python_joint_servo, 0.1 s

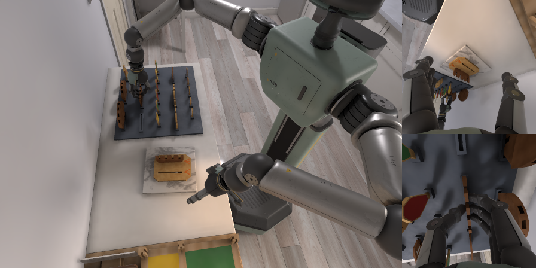R joints 109 73 -127 89 -68 3 130, 485 -549 68, 7 -3 -100, 90 -42 8, 4, tips 0 -14 145, 23 7 147, 0 7 146, -23 8 147. L joints 104 45 -105 117 -56 8 -2, 503 84 184, 10 -41 -91, 97 24 0, 126, tips 0 76 145, 23 -74 147, 0 -74 147, -23 -74 147. Torso joints 730. Base. Camera 725 344 954, -34 -48 -81, -84 53 4
right.servo_j([1.905, 1.281, -2.225, 1.550, -1.179, 0.050, 2.269])
right.gripper.move(0.004)
right.move_thumb(0.000, -0.014, 0.145)
right.move_index(0.023, 0.007, 0.147)
right.move_middle(0.000, 0.007, 0.146)
right.move_ring(-0.023, 0.008, 0.147)
left.servo_j([1.820, 0.786, -1.827, 2.034, -0.979, 0.147, -0.033])
left.gripper.move(0.126)
left.move_thumb(0.000, 0.076, 0.145)
left.move_index(0.023, -0.074, 0.147)
left.move_middle(0.000, -0.074, 0.147)
left.move_ring(-0.023, -0.074, 0.147)
torso.move(0.730)
base.move(0.000, 0.000, 0.000)

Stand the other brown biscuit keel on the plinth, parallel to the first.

right.gripper.move(0.000)
right.move_thumb(0.000, 0.001, 0.139)
right.move_index(0.023, 0.000, 0.144)
right.move_middle(0.000, -0.001, 0.144)
right.move_ring(-0.023, 0.002, 0.144)
